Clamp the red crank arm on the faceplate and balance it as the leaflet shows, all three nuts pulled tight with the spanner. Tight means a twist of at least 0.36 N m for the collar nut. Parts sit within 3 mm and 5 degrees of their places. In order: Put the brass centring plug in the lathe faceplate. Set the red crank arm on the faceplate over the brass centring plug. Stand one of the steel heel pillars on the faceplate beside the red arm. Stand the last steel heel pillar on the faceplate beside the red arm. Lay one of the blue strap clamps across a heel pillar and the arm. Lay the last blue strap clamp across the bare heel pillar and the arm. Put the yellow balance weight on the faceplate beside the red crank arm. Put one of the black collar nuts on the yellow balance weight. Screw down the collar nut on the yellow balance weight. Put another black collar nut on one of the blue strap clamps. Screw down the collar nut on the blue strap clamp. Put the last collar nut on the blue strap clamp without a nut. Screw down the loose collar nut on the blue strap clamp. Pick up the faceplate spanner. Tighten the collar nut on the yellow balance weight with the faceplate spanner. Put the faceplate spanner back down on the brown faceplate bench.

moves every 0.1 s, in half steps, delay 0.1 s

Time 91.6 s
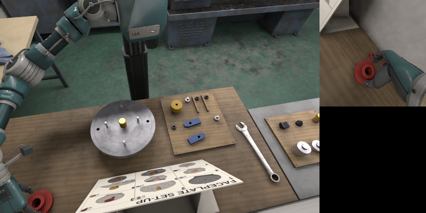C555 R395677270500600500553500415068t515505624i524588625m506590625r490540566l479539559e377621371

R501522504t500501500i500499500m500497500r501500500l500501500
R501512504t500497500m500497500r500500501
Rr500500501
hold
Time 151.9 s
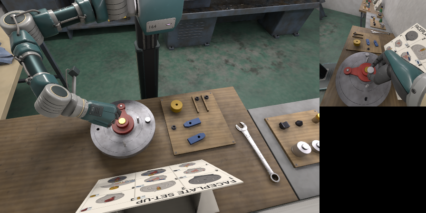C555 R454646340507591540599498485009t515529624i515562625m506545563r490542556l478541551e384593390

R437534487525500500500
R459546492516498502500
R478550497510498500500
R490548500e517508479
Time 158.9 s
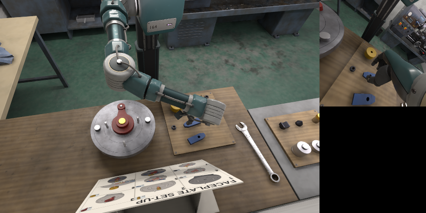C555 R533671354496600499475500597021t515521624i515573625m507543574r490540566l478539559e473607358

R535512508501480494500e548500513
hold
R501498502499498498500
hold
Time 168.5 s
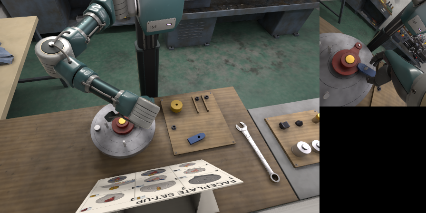C555 R483656346503600504486496599039t515520625i524574625m506574625r490540566l479539559e421595360

R529490499498538500500e496490501
R529502499500540500500
R529508499500540500500
R529510499500538500500
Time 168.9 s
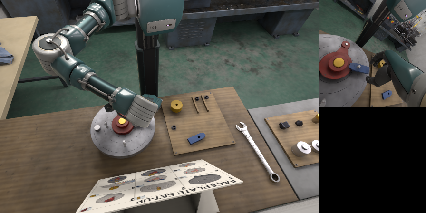C555 R489653345503600503514497599041t515519625i524575625m506575625r490540566l479539559e420594361

R527510498498538500500
R529508499498538500500
R529508499500538500500
R530508497500538500500e493502504
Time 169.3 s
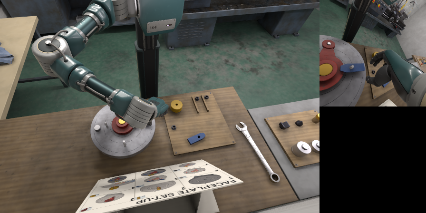C555 R495655344503600502542497591041t515519625i524575625m506575625r490540566l479539559e419595362

R528510496498538500500e491496504
R527510498498540500500
R527510500500540500500
R529506499500538500500
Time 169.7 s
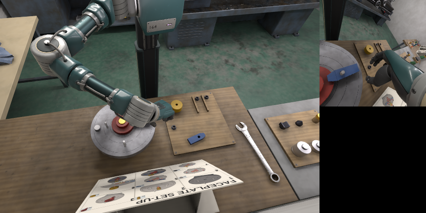C555 R501658343503600500567498574041t515519625i524575625m506575625r490540566l479539559e417596362

R531510499500538500500
R531510497498538500500
R530510497498538500500
R528510496500538500500e502492499
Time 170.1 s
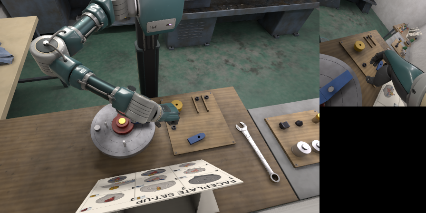C555 R508660342503600499587498549041t515519625i524575625m506575625r490540566l479539559e416596363

R529510499500538500500
R529508499498538500500
R529508499500538500500
R529510499500540500500
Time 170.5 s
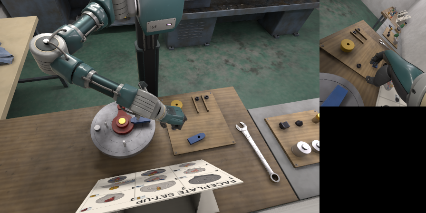C555 R513662341502600499597498526041t515519625i524575625m506575625r490540566l479539559e417594362

R530510497500540500500
R530508497500538500500e518474492
R530508497500538500500
R529508499500538502500
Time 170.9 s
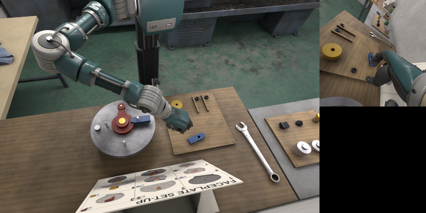C555 R520665339502600499600498493041t515519625i524575625m506575625r490540566l479539559e422588360

R529508501500540502500
R529508501500540500500
R529510501500540500500
R530510497500540500500
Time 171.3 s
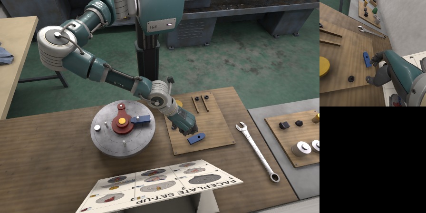C555 R525667339500600499595499468041t515519625i524575625m506575625r490540566l479539559e427587359

R530510497500540500500
R530510497500540500500
R530510497500538500500
R530510497500538500500
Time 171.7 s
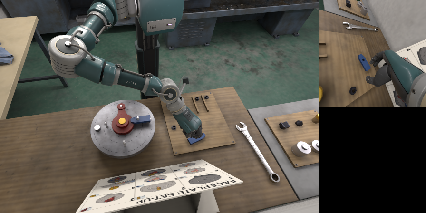C555 R532669337500600500579500439041t515519625i524575625m506575625r490540566l479539559e435594356

R529510499500540500500
R529510499500540500500
R529510499500538500500e548516495
R525508498500532500500e546510496
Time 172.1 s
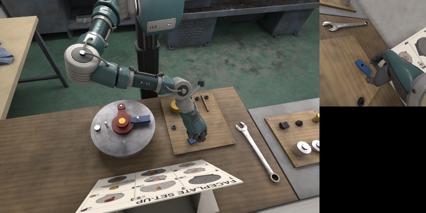C555 R537671336500600500561500420041t515519625i524575625m506575625r490540566l479539559e442598355

R521506499498526501500
R512502501498516501500
R505500503500506500500
hold
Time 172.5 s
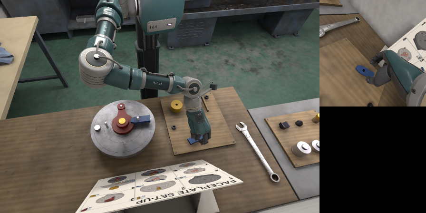C555 R542673336500600500544500410041t515519625i524575625m506575625r490540566l479539559e450600355

hold
R500514502
R501528502500498500500
R501532504
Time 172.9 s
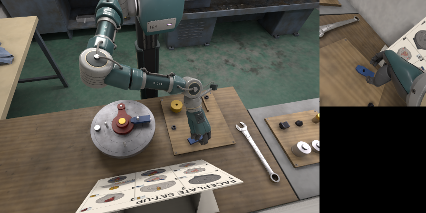C555 R541674336500600500544500410041t515519625i524575625m506575625r490540566l479539559e450601355

R500528502
R500526502
R501522502
hold
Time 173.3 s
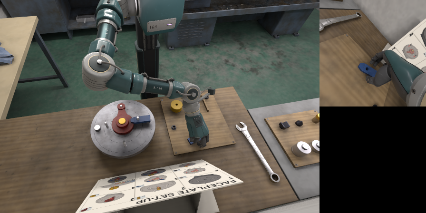C555 R541680336500600500544500410041t515519625i524575625m506575625r490540566l479539559e451605355

R501504502
hold
Rt500505500i500495500m500495500
hold
Rt500506500i500495500m500495500
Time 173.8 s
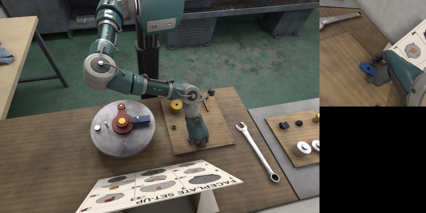C555 R542682336500600500544500410040t515519625i524574625m506574625r490540566l479539559e451606355

Rt500506500i500495500m500495500
Rt500506500i500495500m500495500
Rt500506499i500495500m500495500
R500500502t500507499i499500500m500495500
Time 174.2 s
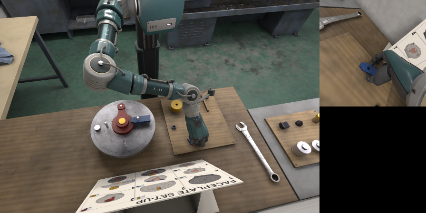C555 R542682336500600500544500410029t515522625i524567625m506567625r490540566l479539559e451606355

R500494502m500495500
R500488502t500504499i499497499m500498499e500488498
R501482502t501510498i500493499m499495498r500500498l500500498
R501478504t501516496i499491498m499492496r500500497l501500497
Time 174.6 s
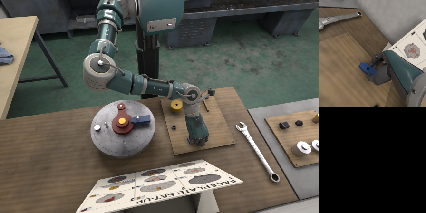C555 R541681336500600500544500410025t515525625i523566625m507565626r490540566l479539559e451605355

R501476504
R501480502t501509498i499495499m500495499r500500497l501501497
Rt500506498i500496499r500500497
Rt499493504i501501502m501501503r500500503l500500504
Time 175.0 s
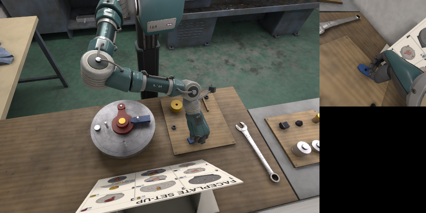C555 R541676336500600500544500410000t516541621i522557623m506557623r490540562l479540555e450602355

Rt499494504i501501502m501499502
Rt499496503i501500502m500498502
Rt500504500i500496500m500495500
R501498502t500505500i500495500m500495500
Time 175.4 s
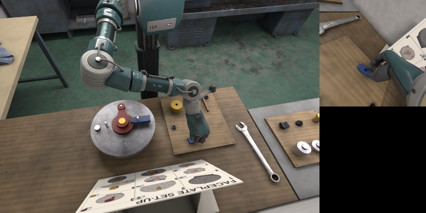C555 R541676336500600500544500410005t515536624i524557625m507556625r490540566l479539560e450602355

R500480502t500505500i500494500m500496500
R495454503i500497500m500499500
R481436504t500507498i499496498m499496498r500500499l500500499e474460498
R460430505500502500500t501514495i498493497m499493496r500500497l500500497e459452501
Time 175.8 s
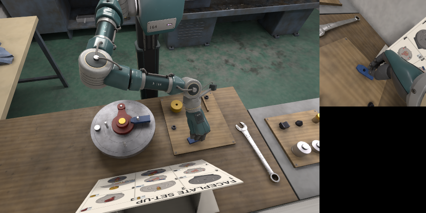C555 R540670336500600500544500410000t515541625i524551626m506552626r490540566l479539560e447598354

R434442503500506502500t502518493i498491497m499491496
R411460504500508500500t502516493i498492497r500500497l501500497
R396474505500508500500r500500497l501501498
R392482506500508500500t501513495i498493497m500494497r500500497l501501498
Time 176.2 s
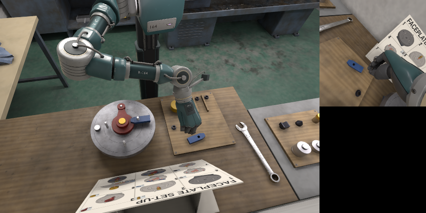C555 R527660336500600500541500409000t515544624i524550625m506549625r490540563l479539557e435592356

R391486508500508502500t502515494i498492497m500493496r500500497l500500498
R391486508500508502500r500500497l500500498
R392484506502508500500t501514494i498493497m499494496l500500498
R394484506502508500500t501512495i498494497m499494497r499501498l500501498
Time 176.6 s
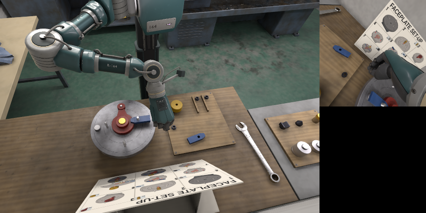C555 R500656337500600499535499406000t515544624i524550625m506549625r491540559l479540554e406591368

R394484506500508502500t501514495i498493497e409482575
R392486506500508502500t502515494i497492497m500493496l500501499e409486583
R392486506500508500500r500501499l500501499e412500595
R392486506500508500500t501513495i497493497m499494497
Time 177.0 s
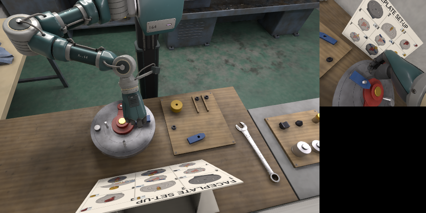C555 R479653338500600499530499405000t515544624i524550625m506549625r490541557l479541552e392589381

R394486504502508500500t501512495i498494497m499495497r500502499
R396486505501508502500i498493497r500501500
R408492505500508502500t502514494i498492497m500493496
R429500506500506500500t502515494
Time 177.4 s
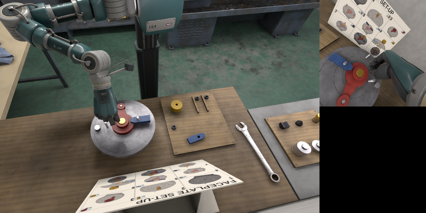C555 R455650338500600500524500403000t515544624i524551625m506550625r490542556l478542551e377591402

R454512504500504500500t501514494r500501499
R479522503t501512495i498493497m499494497r500501500
R494520501
hold
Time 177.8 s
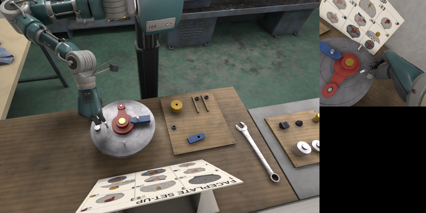C555 R444653339500600500521500402000t516544624i524551626m507549625r490543556l478542551e373593413

R501502502t501513495i498492497
Rt501514495
Rt501513495
Rt501512495i497494497
